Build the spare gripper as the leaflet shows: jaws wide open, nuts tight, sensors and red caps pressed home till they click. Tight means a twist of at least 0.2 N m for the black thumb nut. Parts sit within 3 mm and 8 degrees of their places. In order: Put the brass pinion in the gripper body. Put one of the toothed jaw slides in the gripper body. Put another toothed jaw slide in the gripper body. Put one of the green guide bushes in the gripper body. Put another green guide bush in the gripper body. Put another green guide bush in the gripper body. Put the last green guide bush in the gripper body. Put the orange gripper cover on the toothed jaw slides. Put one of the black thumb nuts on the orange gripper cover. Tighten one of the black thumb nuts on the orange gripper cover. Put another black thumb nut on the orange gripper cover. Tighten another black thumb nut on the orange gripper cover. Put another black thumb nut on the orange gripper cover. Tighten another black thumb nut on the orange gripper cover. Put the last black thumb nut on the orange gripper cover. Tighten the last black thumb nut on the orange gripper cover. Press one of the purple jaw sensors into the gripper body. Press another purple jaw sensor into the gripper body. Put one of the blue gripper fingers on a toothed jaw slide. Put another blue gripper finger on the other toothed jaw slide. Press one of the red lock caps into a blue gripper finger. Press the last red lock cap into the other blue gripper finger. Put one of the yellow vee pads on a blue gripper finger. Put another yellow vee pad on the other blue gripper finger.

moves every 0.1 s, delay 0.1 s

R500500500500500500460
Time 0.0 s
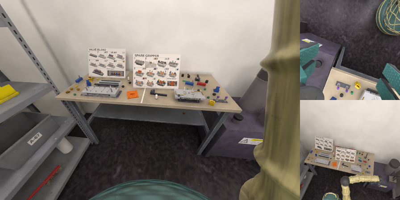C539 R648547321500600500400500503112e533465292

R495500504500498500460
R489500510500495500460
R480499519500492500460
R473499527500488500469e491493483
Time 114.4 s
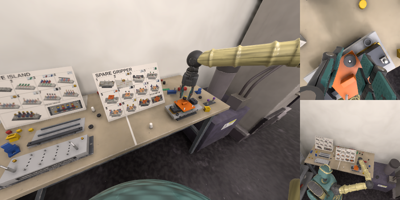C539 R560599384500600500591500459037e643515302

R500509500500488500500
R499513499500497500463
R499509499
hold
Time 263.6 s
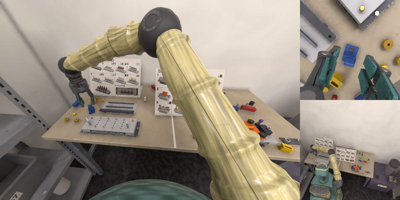C539 R400604376500600500409500459048e506509332

R498528502e502522515
R500529500e499516510
R500525499
R500518499
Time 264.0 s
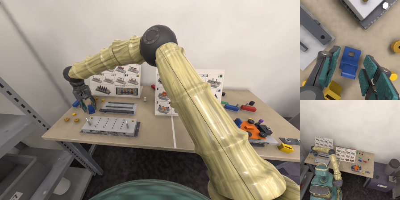C539 R400616376500600500408500460048e506518337

R500512500
R500507500
hold
hold
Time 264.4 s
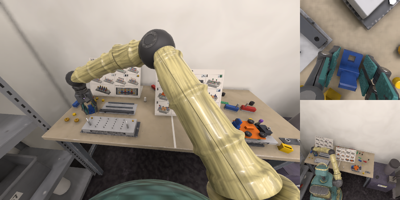C539 R400621376500600500408500460048e505520338

R501499500500500500460
R501500500500500500460
R500500500500500500460
R500500500500500500490
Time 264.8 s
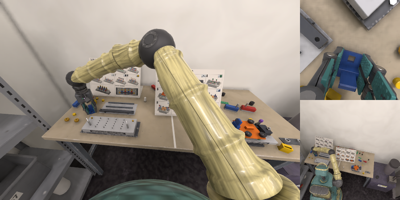C539 R400621376500600500408500460035e505520338

R500500499500500500490
R500500499500500500490
hold
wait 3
R500488500
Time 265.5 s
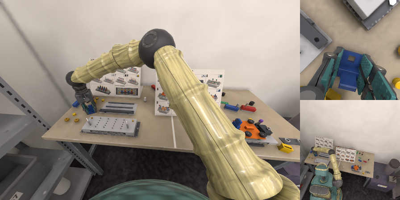C539 R400621376500600500408500460035e505520338

R500475500
R501461500e507485494
R503453500e510483494
R509449500499499500500e515479493
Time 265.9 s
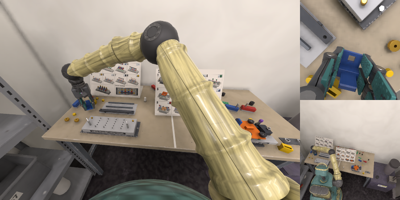C539 R400608376500600500408500460035e507516336

R517452497499497500500e522476493
R531462496500495500500e533475496
R542475495500494500500e543477499
R550489494499493500500e549483502
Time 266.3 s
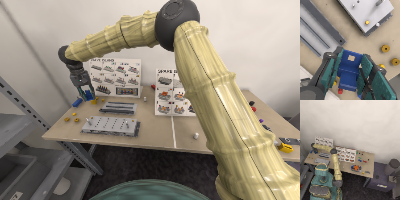C539 R410590375499600501411500455036e517505333

R553498494499492499500e551487503
R553503494500491499500e550490502
R554504493500491499500e551492501
R554504493499492499500e551494500
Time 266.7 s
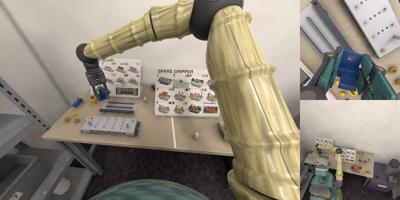C539 R433589371499600501417500444036e539498333

R554503494499492499500e550495498
R554503494499492499500e551497496
R553503493499492500500e551499495
R553504493500492500500e551501494
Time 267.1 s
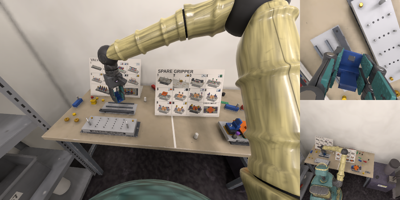C539 R457590368499600500425500434036e562496332

R554504493500492499500e551502492
R554504494500491499500e550504490
R553503494499491499500e550506488
R553503493499492499500e550507486
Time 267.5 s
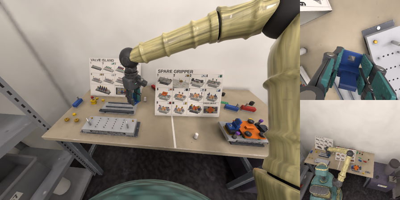C539 R480592365499600500434500425036e585496328

R553503493500492499500e551508484
R553503494500492499500e550510483
R554504494499492499500e550512481
R554504494500492499500e550514478
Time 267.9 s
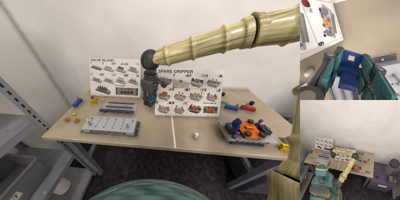C539 R503593362499600500444500417036e608500320

R553503493500492500500e549516476
R553503493500492499500e548517474
R554504493500492499500e546519472
R554504494499491499500e545521470
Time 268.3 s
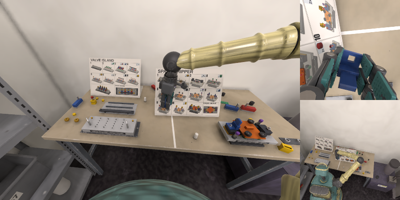C539 R527594358499600501454500411036e630507309

R553503494499492499500e543523469
R553503493500492499500e542525467
R552503493500492499500e540526466
R550503494500492499500e535526467
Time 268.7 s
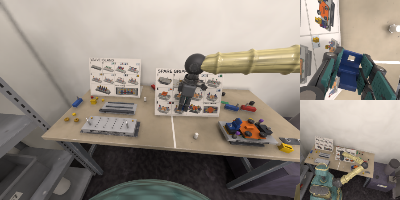C539 R550596355499600500466500406036e650518295

R544503495500493499500e529524470
R532502496500495499500e520518478
R520501497499497499500e511511487
R509501499
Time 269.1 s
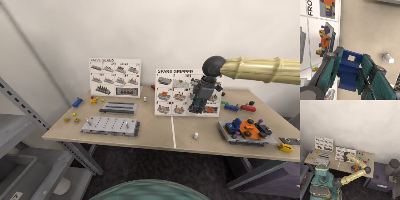C539 R567597352499600500475500403035e663529281

R503500500500500499500
hold
hold
R499500500
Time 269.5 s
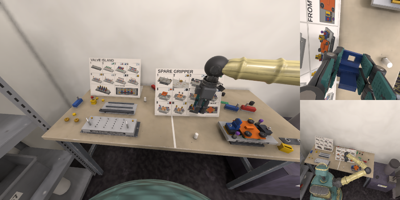C539 R569597352500600500475500403035e664530280

R498500501
R499500500 B500500496
B500500481
R501499499 B500500464
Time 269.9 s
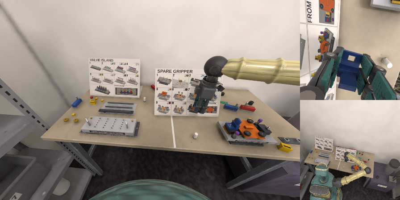C539 R569597352500600500475500403035e664529281

R502499498 B500500453
B500500454
B500500464
B500500482
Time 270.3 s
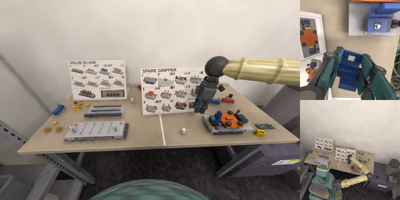C539 R569597352500600500475500403035e663530282

R497499501
hold
hold
hold
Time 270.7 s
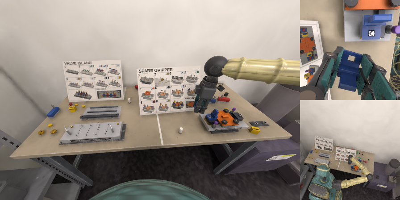C539 R569597352500600500475500403035e664529280

R500500500
hold
hold
hold
R506494503500499500500
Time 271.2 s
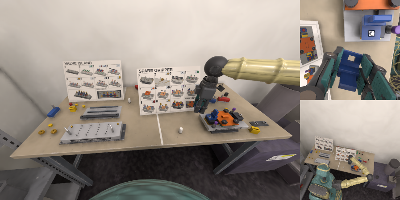C539 R569597352500600500475500403035e664530280

R515490507500498500500
R528491512500496500500
R539495516500494500500
R547497516500493500500e515522482
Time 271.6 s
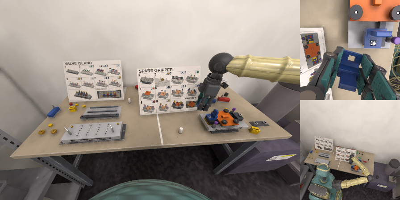C539 R576594355500600500479500402035e666532276

R550498511500493499500e516524480
R550498502500493499500e517526475
R549497492501492499500
R548497483500492499500
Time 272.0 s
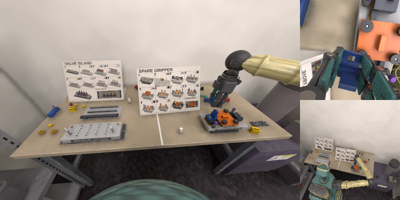C539 R597594359499600499489499401035e673542266

R546498477500493499500
R543498475500493499500
R539499476499494499500
R526505483499496499500
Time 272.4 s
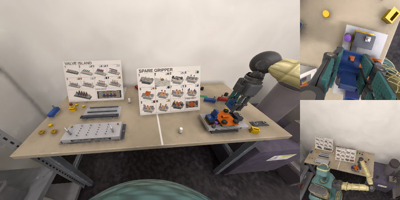C539 R618593350499600500501500400035e680559250

R513511491
R504509496500499499500
R499503499500499499500
R498500500
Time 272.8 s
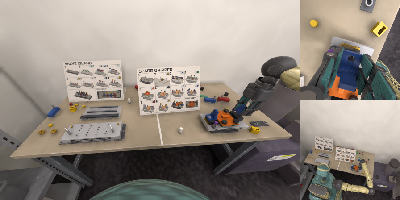C539 R625596345499600500505500400035e682567243

hold
hold
hold
hold
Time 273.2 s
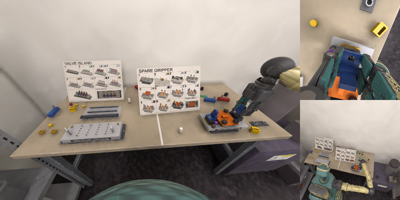C539 R625597345500600500505500400035e682567244

hold
R499503498
R498507498499500501500
R499508499
R499508500
R499507499
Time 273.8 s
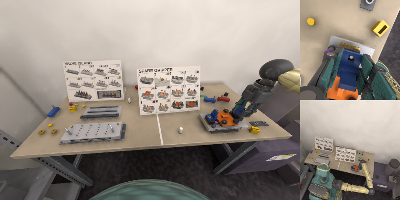C539 R625599345499600499505499400035e682568243

R499506499
R499505500
R500505500
hold
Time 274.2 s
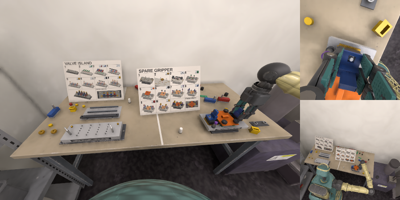C539 R625602345499600499505499400035e683569243

R499500500
hold
hold
R499501500500500500510
R499501500500500500505
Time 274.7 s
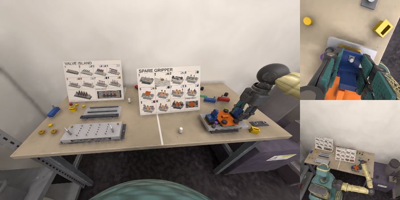C539 R625603345499600499505499400035e683570243

hold
hold
hold
hold
R500488500
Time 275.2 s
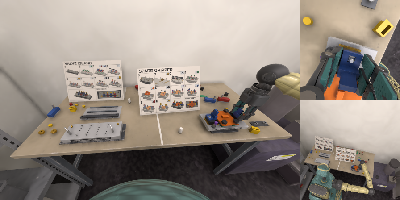C539 R625603345499600499505499400041e683570243

R500476500
R499464500
R498457502500501500500
R498460517500503500500
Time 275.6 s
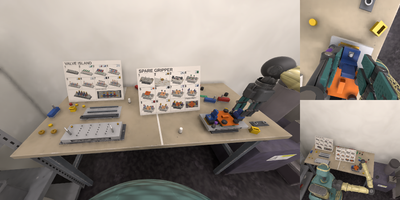C539 R625594345499600499505499400041e682566244

R498472533500506499490
R498488544500508499500e488465532
R498502549500509500500e487471534
R498510551500509500500e485473536
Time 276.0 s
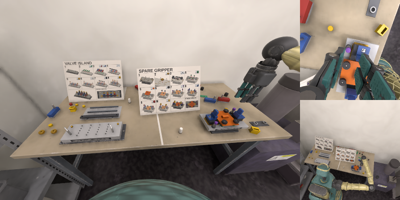C539 R625581357500600499497499400031e679552254

R498511551501509500500e484476536
R498511551502509499500e483480536
R498512551502509499500e481482537
R498513551501509500500e480485538
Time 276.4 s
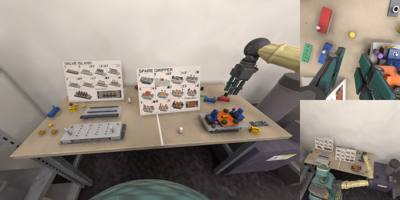C539 R625586380499600498483498401031e672540271

R498513551501509500500e479488538
R499512551501509499500e477490539
R499512550501509499500e475493540
R498512551502509499500e474496540
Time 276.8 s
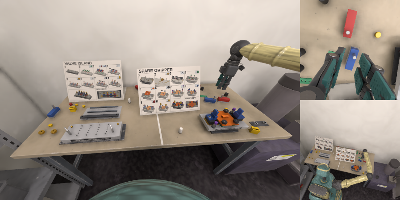C539 R625591402499600498470498405031e661534289

R498513551502509500500e472498540
R498513551501510500500e470502541
R499512550501510499500e468506543
R499512551501509499500e466510542
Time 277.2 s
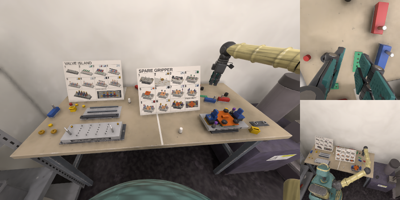C539 R624596425499600498457498410031e649533308

R498512550502509499500
R498512546502509499500
R499511541501507499500
R500508530501505499500
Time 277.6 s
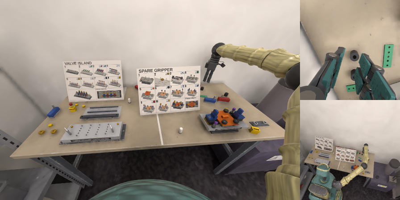C539 R624601446499600499445499417031e633538327

R500505519501504499500
R501502508
hold
hold
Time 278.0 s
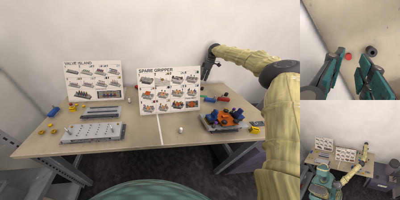C539 R624603456500600499440499420031e623542336

hold
R499508500
R499518499
R499526499e507513499
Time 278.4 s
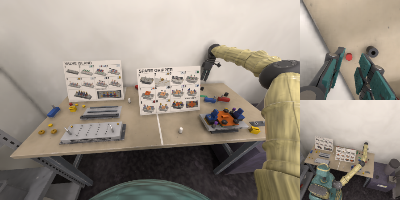C539 R624604456500600500440500420031e623543336

R500529499
R500526499
R499521499
R499514500501500500500
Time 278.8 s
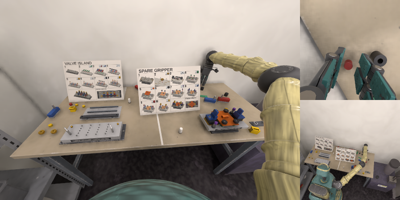C539 R624616455500600499440500420031e625548336

R499509500
hold
hold
R499499499500500500469
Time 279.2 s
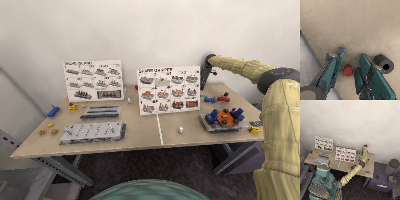C539 R624621456500600500440500420031e626549336

hold
hold
hold
R500499500
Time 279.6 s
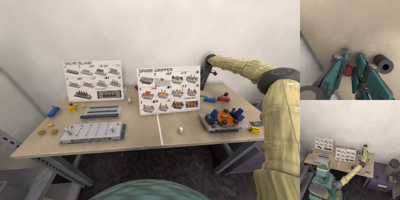C539 R624621455500600500440500420018e626549336

hold
hold
hold
R499489500
R499476499
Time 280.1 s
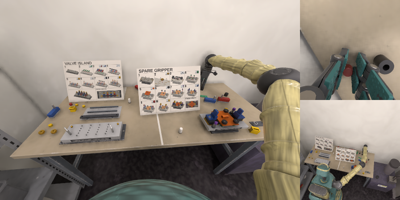C539 R624621455500600500440500420018e626549336

R497463496500502500500
R495457490500506500500e505480490
R491462476500514500500e518475478
R486473462499522500500e527473468
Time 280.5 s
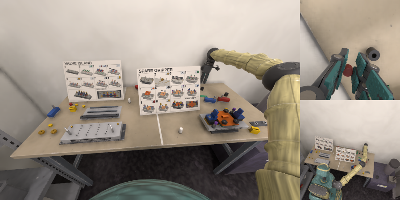C539 R623607454500600501437501422018e627542333

R483481455499527500500
R482485453499529501500
R481488452499530501500
R481489451499530501500e523483465
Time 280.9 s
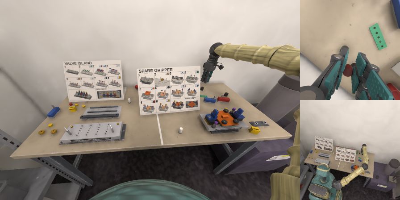C539 R616598436501600501412501452018e639530318

R481489451499529501500e521486466
R482490452499529501500e518486467
R482490452499530501500e516486468
R481489452498530501500e514487469
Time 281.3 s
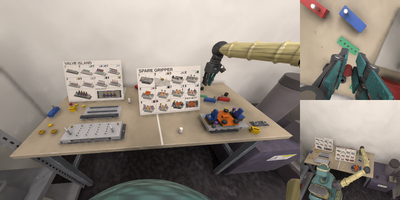C539 R608593415501600502400501495018e648522301

R481489452498529501500e513488469
R481490452499529501500e511488469
R481489452499530501500e510488469
R481489452499530500500e509490471
